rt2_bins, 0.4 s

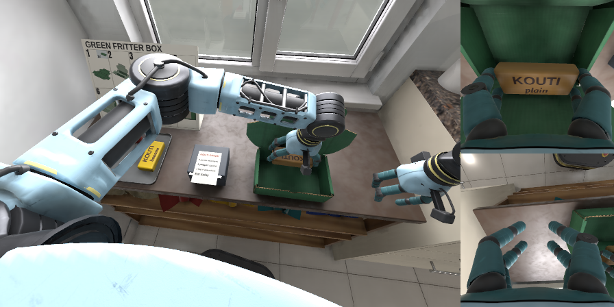R 409 -313 872, 9 1 -100, -10 99 0, 34, tips 18 -25 131, 19 25 131, -19 25 131, -19 -25 131. L 472 -71 847, 22 4 -97, -16 99 0, 112, tips 18 67 129, 19 -69 129, -19 -67 130, -19 64 131. Base. Head 17 56. Camera 121 19 1319, 53 17 -83, 29 -96 0

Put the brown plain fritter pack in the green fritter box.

0 128 128 128 128 128 128 178 128 128 128 128 128 128 128 128 128 128 128 128 130 128 99 128 128 128 17 128 128 128 128 127 128 128 128 128 128 128 128 128 128 128 128 128
